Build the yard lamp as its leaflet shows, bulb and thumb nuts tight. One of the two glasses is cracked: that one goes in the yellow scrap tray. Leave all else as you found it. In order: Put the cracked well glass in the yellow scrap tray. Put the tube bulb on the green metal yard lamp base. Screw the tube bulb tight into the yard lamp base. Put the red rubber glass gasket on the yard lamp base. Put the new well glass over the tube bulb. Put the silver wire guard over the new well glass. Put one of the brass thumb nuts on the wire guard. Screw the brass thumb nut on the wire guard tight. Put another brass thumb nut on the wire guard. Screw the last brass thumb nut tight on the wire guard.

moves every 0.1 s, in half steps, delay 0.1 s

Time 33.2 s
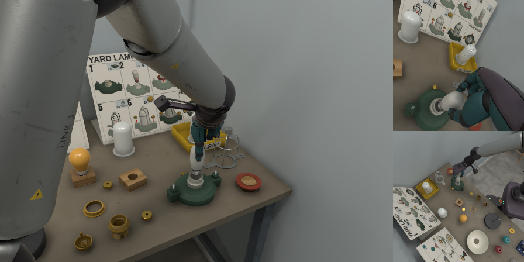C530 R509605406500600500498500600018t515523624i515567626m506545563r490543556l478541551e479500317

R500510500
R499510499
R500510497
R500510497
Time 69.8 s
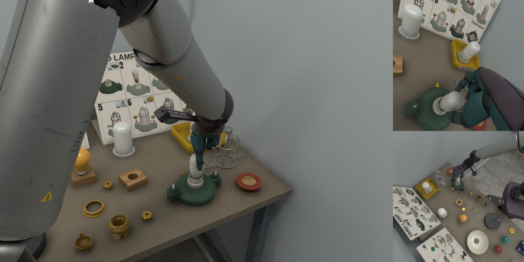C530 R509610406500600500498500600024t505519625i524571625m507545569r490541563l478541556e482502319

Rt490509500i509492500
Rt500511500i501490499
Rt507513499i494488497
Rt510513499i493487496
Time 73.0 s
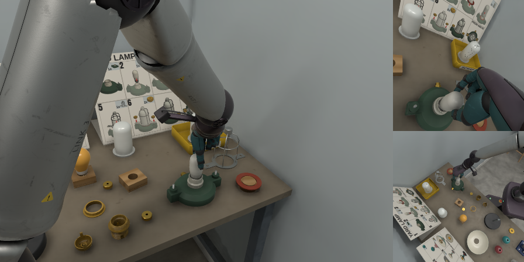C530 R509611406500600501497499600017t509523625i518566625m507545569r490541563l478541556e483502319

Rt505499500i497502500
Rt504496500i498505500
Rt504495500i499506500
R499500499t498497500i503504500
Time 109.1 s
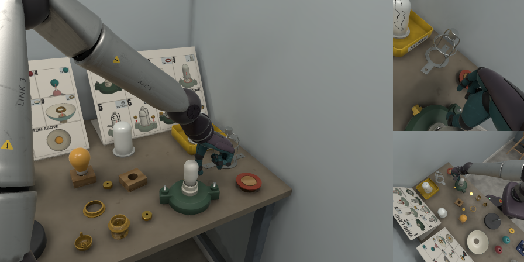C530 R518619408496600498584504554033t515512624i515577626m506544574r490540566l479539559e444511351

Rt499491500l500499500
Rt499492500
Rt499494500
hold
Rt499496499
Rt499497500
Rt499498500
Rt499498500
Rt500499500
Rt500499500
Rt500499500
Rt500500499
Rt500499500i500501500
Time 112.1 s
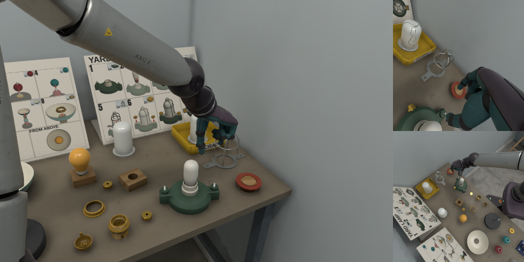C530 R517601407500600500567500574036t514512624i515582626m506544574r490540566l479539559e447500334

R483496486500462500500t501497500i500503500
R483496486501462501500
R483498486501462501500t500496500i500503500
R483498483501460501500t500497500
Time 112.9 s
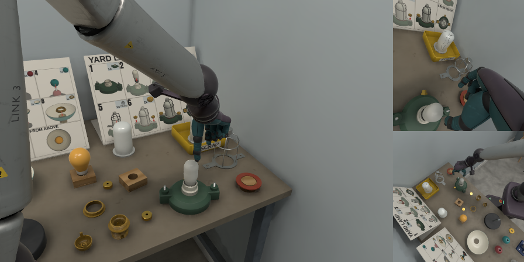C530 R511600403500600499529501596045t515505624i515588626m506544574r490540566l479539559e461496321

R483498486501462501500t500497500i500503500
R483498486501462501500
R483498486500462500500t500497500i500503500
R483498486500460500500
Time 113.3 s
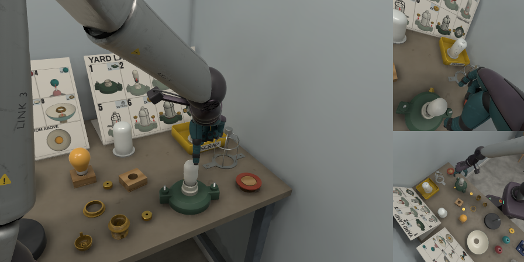C530 R509600401500600500510500599049t515503624i515591626m506544574r490540566l479539559e465496318

R483500486500460500500t500497500i500503500e511502500
R483500486501464501500
R484500487501468501500t500498500i500502500
R489498489501474501500
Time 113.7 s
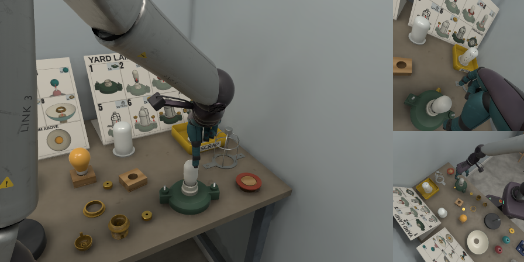C530 R506600399500600500487500599054t515500624i515594626m506544574r490540566l479539559e467496318

R492498491500480500500
hold
hold
hold
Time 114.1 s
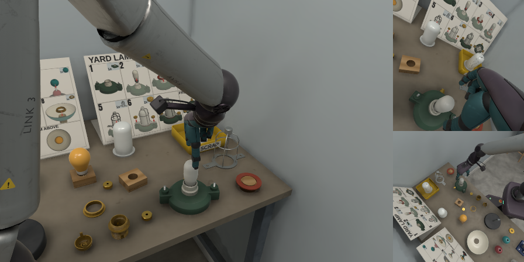C530 R505600398500600500480500598054t515500624i515594626m506544574r490540566l479539559e467496318

hold
Rt500499500i501501500m500500501
Rt500497500i502504500m500501512
Rt500493500i505508500m499509532
Rt500490499i507509499m499537547
Rt500492499i507507499m500559538
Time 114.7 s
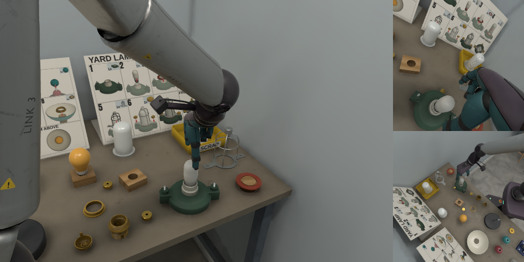C530 R505600398500600500480500598064t515494624i518601625m505547597r490540566l479539559e468496318

Rt500495499m501546519
Rm501529502
Rm501512499
hold
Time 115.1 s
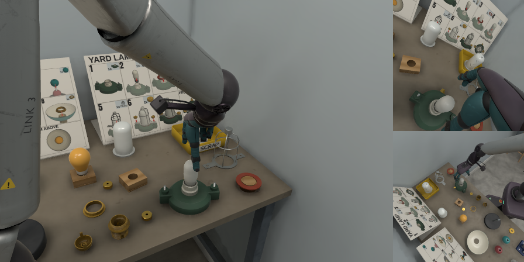C530 R505600398500600500480500598096t515488623i524605625m506603625r490540566l479539559e468496318

R499502499t500505501i500497501m500499500
R499506499t500502501i500499500m500498500
R499514499t500507501i500495500m500495500
R501522499i500497500m500495500
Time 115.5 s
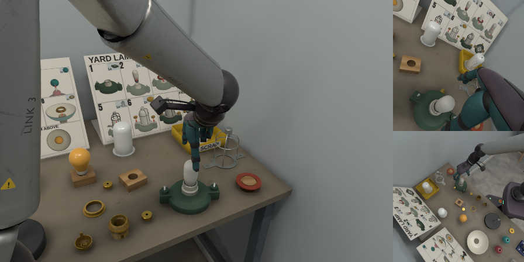C530 R505601398500600500481500598095t515491624i524599626m506603625r490540566l479539559e468497318

R501532499t500512500i500493499m500488500
R500538500t500505500m500489500
R500540500t500512500m500488500
R500538500t500506500i500493499m500495500
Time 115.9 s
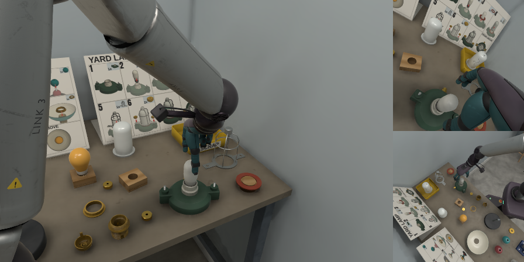C530 R505606398500600500480500598076t515501624i523592626m506592625r490540566l479539559e471498321

R501534499t500506500i500490500m500495500
R500528497t500505500i500495500m500495500
R499518499i500495500
R499510499t500501500i500499500m500499500
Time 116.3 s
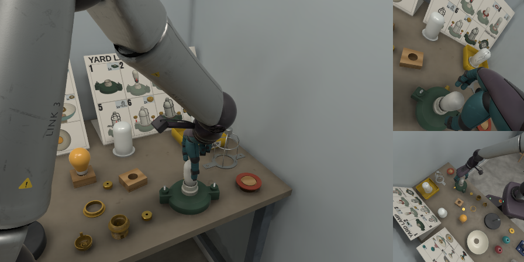C530 R505612398500600500480500598060t515509624i523584625m506585625r490540566l479539559e474500323

Rt500505500i500496500m500498500r500500499
Rt500499500i501500500m500499500r500500501
Rt500504500i500498500m500497500r500500499
Rt499500500i500501500m500499500r500500501
Rt500505500i500495500m500495500
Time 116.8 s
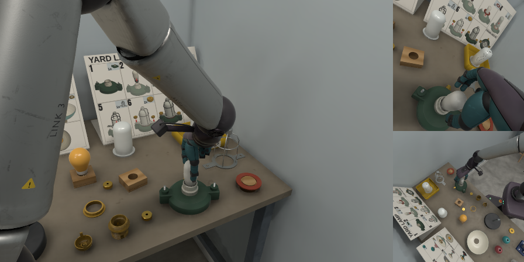C530 R505613399500600500480500598054t515512624i524581626m506582625r490540566l479539559e474500323

Ri500495500m500495500
Rt500504500i500495500m500495500
Rt500504500i500495500m500495500
Rt500504500i500495500m500495500
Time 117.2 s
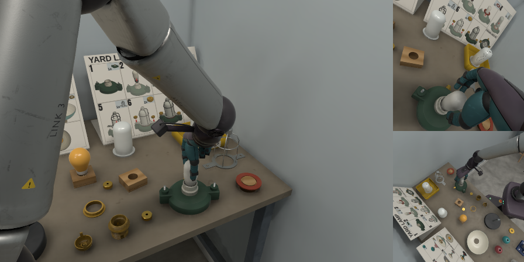C530 R505613399500600500480500598042t515517624i524575626m506575625r490540566l479539559e474500323

Rt500504500i500495500m500495500
Rt500504500i500494500m500495500
Rt500504500i500494500m500495500
Rt500505500i500494500m500495500
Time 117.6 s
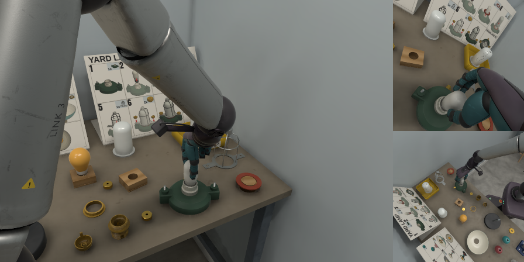C530 R505613399500600500480500598033t515521625i524569626m506569625r490540566l479539559e474500323

Rt500499500i500494500m500495500
Rt500499500i500499500m500495500
Rt500507499i499496499m500498499r500500499
Rt501517497i499493498m500495498r500500497l500501498
Rt502524494i499490497m500492496l501500497
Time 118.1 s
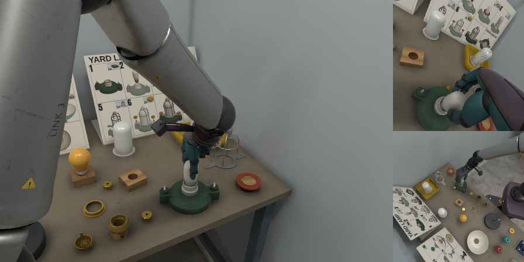C530 R505613399500600500480500598029t515522625i524567626m506566626r490540565l479539559e474500323

Rt501518495i499491497m500493497r500500497l501501497
Rt501518496i498490497m500492497r500500497l501501498
Rr500500497l501501498
Rr500500497l500500498
R500498497500502500500
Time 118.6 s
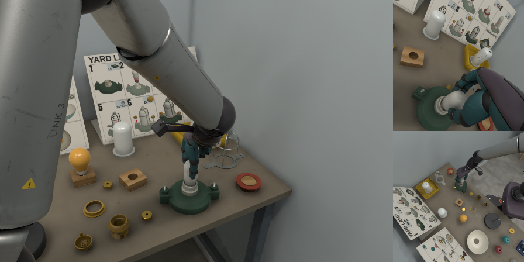C530 R505613398500600500480500598028t515523624i524566625m506566625r490540561l479540555e474500323

R500498497500506500500r500501497l500500498
hold
R501498499500508500500
Rt502518496r500501498l500501498
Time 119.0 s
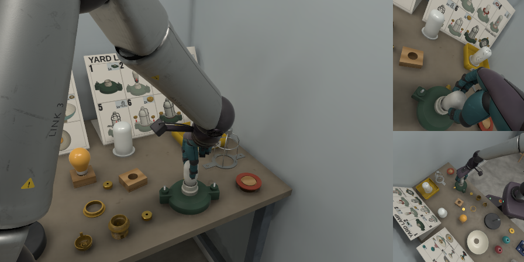C530 R505613398500600500483500599028t515523624i524566625m506566625r490541558l479540553e474500323

R501498499500508500500
R501498499500508500500t503520495i499489497m500491497
R500498497500508500500t503523494i498488497m500490496r499501499l500501499
R500498497500508500500t504525493i498487497m499488496
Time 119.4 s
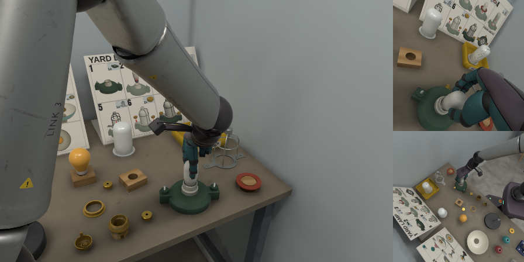C530 R505613398500600500487500599028t514523624i524566625m506566625r490542557l479541551e473499323

Ri498487496r499501499
hold
R501498499500504500500t505525493m500488495
hold
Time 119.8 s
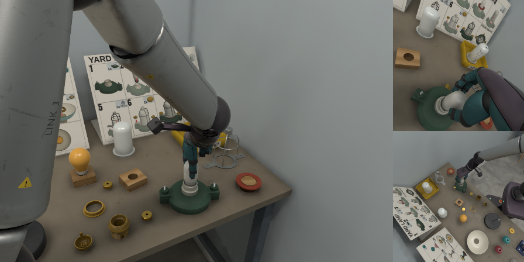C530 R505613398500600500489500599028t513523624i525565626m506566626r489542556l478542551e473499322

R501498499500504500500
hold
hold
R500498497501504499500t506525493r500501500
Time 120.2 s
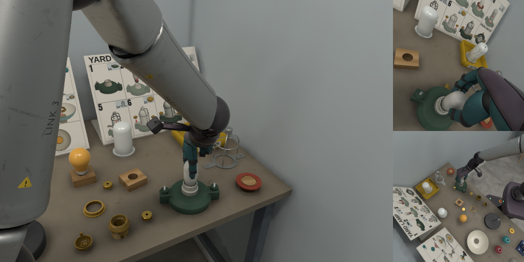C530 R505613399500600500491500600028t513523624i525565625m507566625r489542556l478542551e472499322

hold
hold
R501498499500504500500t507525492
hold
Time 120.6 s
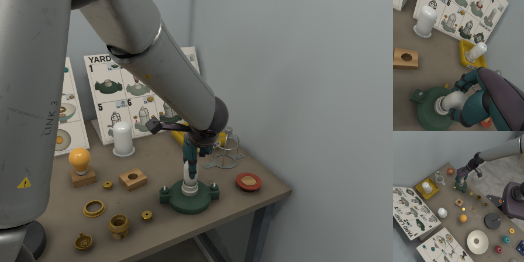C530 R505613399500600500493500600027t513523624i525565625m507566625r490543556l478542551e472499322

hold
Rt508525493i497488496
R500498497500504500500
hold
R500498497500500500500
Rt509526493
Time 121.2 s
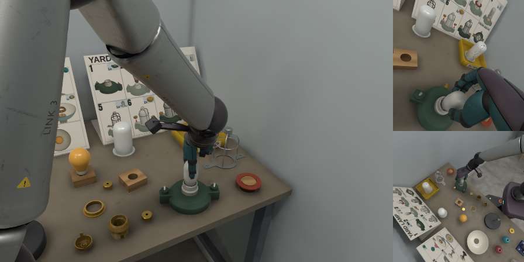C530 R505613399500600500494500600028t513523624i525565625m507566625r490543556l478542551e472499322

hold
hold
hold
R501498499500504500500
R500498500500506500500t510525492i497487496
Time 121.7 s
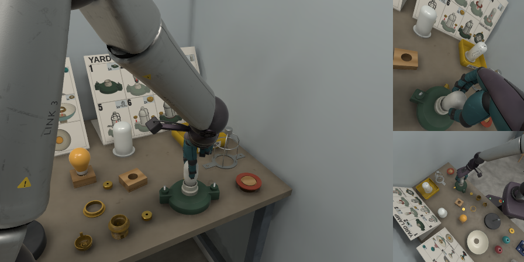C530 R505613399500600500493500600028t514523624i525565625m507566625r490543556l478542551e472499322

hold
R500498497500508500500
R500498497500508500500
R500498497500508500500
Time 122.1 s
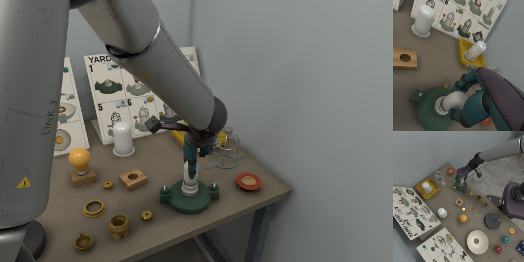C530 R505613399500600500496500600028t514523624i525565625m507566625r490543556l478542551e472499322

R500498497500500500500t511526493
hold
hold
hold
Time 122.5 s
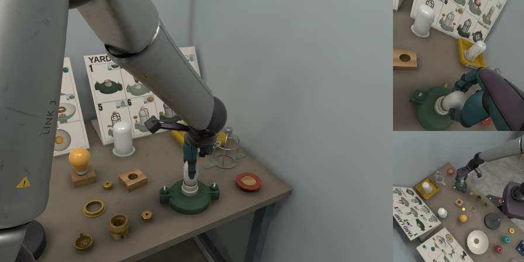C530 R505613398500600500495500600028t514523624i525565625m507566625r490543556l478542551e472499322

Rt512526492
Rt511523494i497488497m499489496
Rt505511498i499495499m499495498
Rt500499500i500501500m500501500
Rt500497500i500502500m500502500
Rt500496500i500504500m501504500
Rt500489499i500514499m500513499r500499502l500499501
Rt501482499i499525498m500522499r500498506l501498505
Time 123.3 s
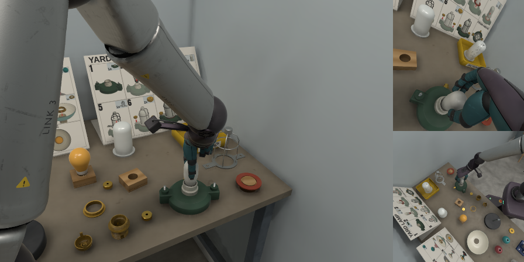C530 R505613398500600500495500600035t514519625i525569626m507570626r490543556l478542551e472499322

Rt501486500i499519500m499518500r500499504l500498504
Ri499509500r501497504l501499506
Rt500499500m500502500r500498504
Rl501499504
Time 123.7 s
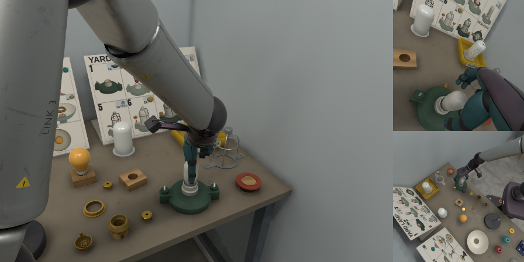C530 R505613398500600500496500600071t515504624i524590625m506590625r490540562l479540557e471499322

Rr500500502l500500502
Rr500500502
Rr500501502l500500501
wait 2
R499488499t500498500i500502500m500502500
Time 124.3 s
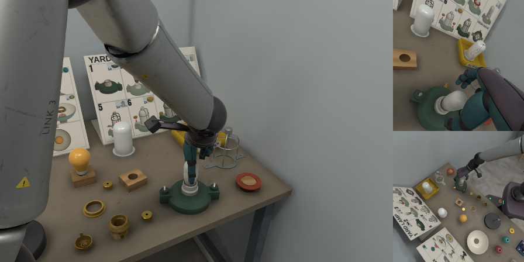C530 R505613398500600500496500600070t515505624i524590625m507589625r490540566l479539560e471499322

R500474500500502500500t500494500i500505500m500505500
R500454500t500493500i500506500m500506500
R503442500500504500500t500495500
R517438503500506500500t500494500i500506500m500506500
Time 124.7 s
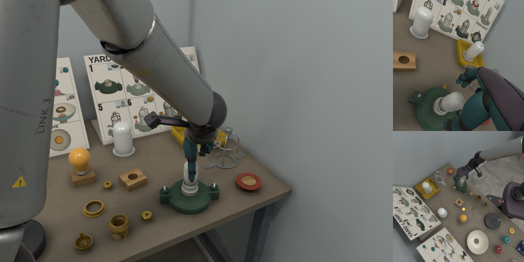C530 R505608399500600500496500600080t515499624i524595625m507594625r490540566l479539560e468497320

R533442510500506500500m500505500
R555460518500506500500t500496500m500504500
R573478526500506500500t500498500i500502500m500503500
R589494530500506500500
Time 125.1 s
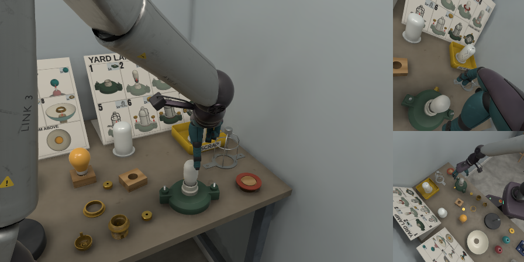C530 R511600401500600500500500600091t514493624i524600625m507600625r490540566l479539560e468497320

R593500531501508501500t501498500i499502500m500502500
R593504531
R592510530501506499500
R588520528501506499500
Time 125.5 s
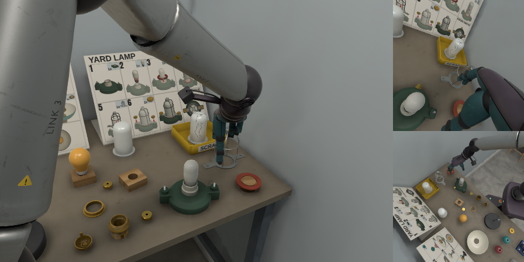C530 R528600407499600500504500600096t515491624i523603625m507602625r490540566l479539560e476502327

R585534528
R579546526500504500500
R573558526
R562568523501504499500
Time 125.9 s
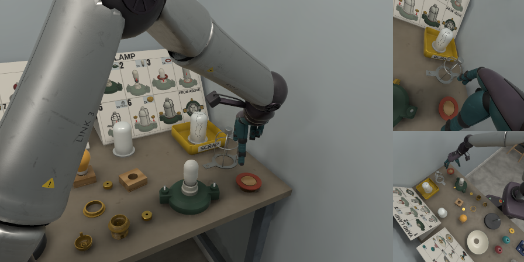C530 R541607412499600500506501600096t515491624i523602625m507602625r490540566l479539560e486510335

R551574517
R533574510501502499500e541548530
R518572504
R506562500
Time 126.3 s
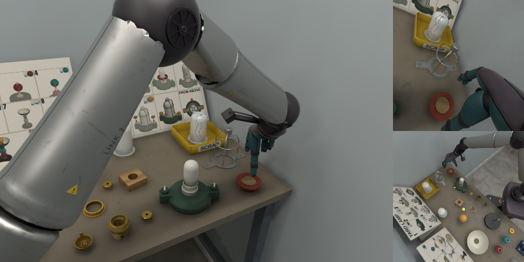C530 R548618414500600500507500600096t515491624i523602625m507602625r490540566l479539560e494518339

R500546500
R499528499
hold
hold
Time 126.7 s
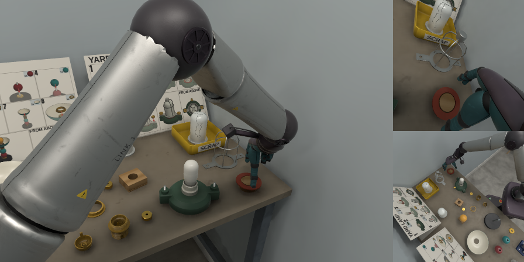C530 R548625414500600500507500600096t515491624i523602625m507602625r490540566l479539560e496521340

hold
hold
R499502499t500501500
R499506499t500502500m500499500
R499512499t500506502i500497501m500497501r500500499l500500499
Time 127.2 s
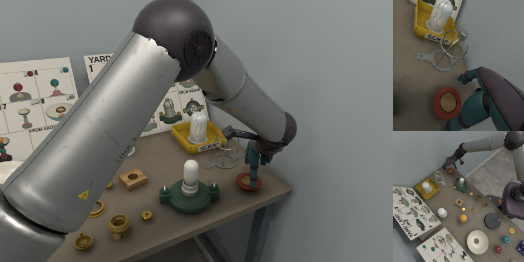C530 R548626414500600500507500600094t515493624i523602625m507602625r490540566l479539560e496521341

R499516499t500501500i500498500m500499500r500500499l501500500
R499522499t500505501i500497501m500498500l500500499
R497524500500498500500t499500499i501498499r500500501l500500501
R497524500t500505501i500499500m500497500r500501500l500500499
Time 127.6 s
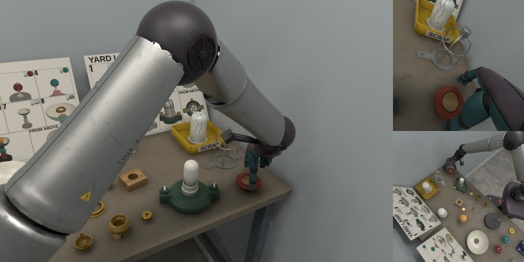C530 R548630415500600500507500600087t515497625i524598626m507599625r490540566l479539560e498523341

R497522500t500499499i500499499m500499500r500500501l500500501
R499516499
R499512499
R499508499
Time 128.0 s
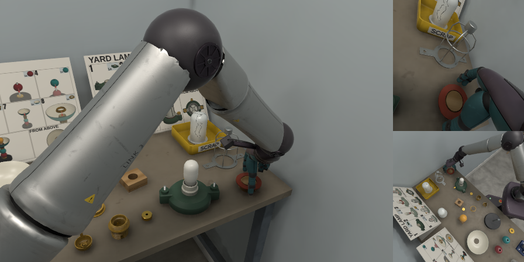C530 R548633415500600500506500600087t515496624i523598625m507598625r490540566l479539560e499524341

R499504499l500500499
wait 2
Rt500507500i500494500m500495500
hold
Rt500507500i500495500m500495500
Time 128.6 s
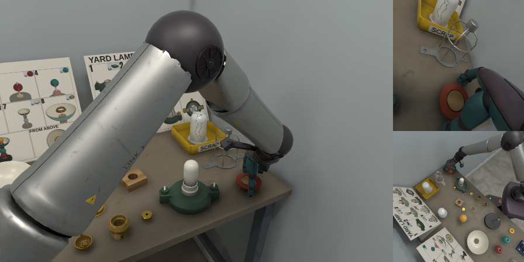C530 R548633415500600500506500600081t515499624i523595625m507596625r490540566l478539559e500525341

Rt499506500i500495500m500495500
Rt499506500i500495500m500495500
Rt500506500i500495500m500495500
Rt500501500i501500500m500495500
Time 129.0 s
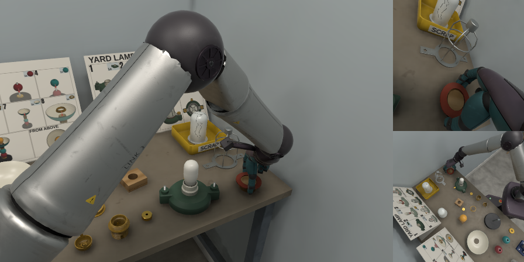C530 R548633415500600500506500600070t515505624i523590625m507590625r490540566l478539559e500525341

Rt500504501i500498501m500499500r500500499
Rt500509501i500496501m500498500r500500497l501501498
hold
Rm500497500r500500497l501500497
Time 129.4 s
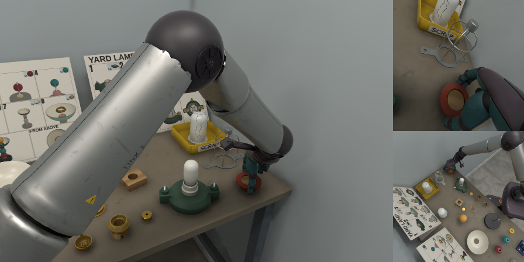C530 R548633415500600500506500600068t515506625i524590626m507590626r490540564l479540558e500525341

Rr500500497l500500498
Rr500500497l500500498
Rr500500497l500500498
R499496499
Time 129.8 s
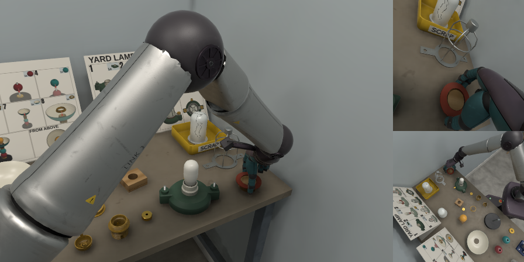C530 R548633415500600500506500600068t515506625i524590626m507590626r490540560l479540555e500525341

R499494499r500501497l500501498
R499492499
R499490499
R500486497
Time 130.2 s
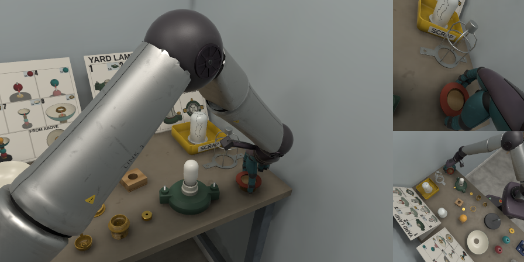C530 R547632415500600500506500600068t515506625i524590626m507590626r490541558l479541553e499524341

R500482497r500501499l500501499
R500476497
R499464499
R500450500
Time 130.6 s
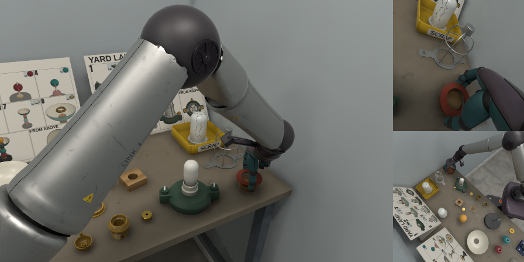C530 R548629415500600500506500600068t515506625i524590626m507590626r490542557l478542552e498522341

R500436500
R500424500
R499416499
R500410497
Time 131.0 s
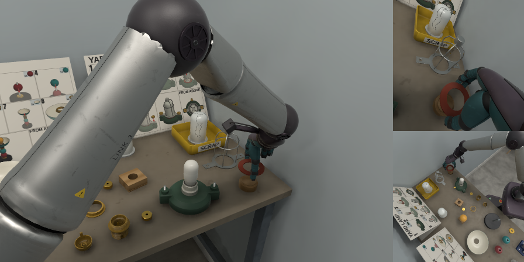C530 R548616415500600500506500600068t515506625i524590626m507590626r490542557l478542552e493518339

R496412496
R492418494e465470490
R480432489
R465448484
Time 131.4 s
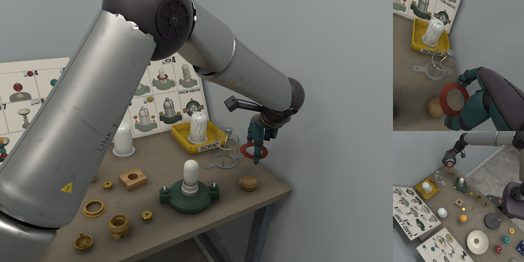C530 R547604414500600500506500600068t515506625i524590626m507590626r490542557l478542552e488512337

R449464477
R434478473
R422488470
R417494467
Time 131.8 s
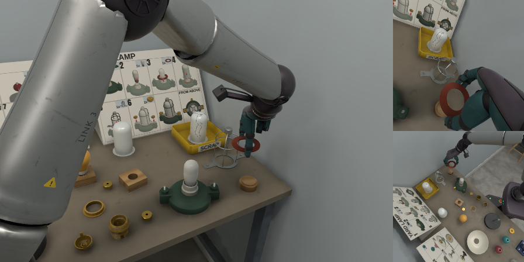C530 R535600410500600500506500600068t515506625i524590626m507590626r490542557l478542552e481506332

R417496464
R418498466
R418500466
R417500467
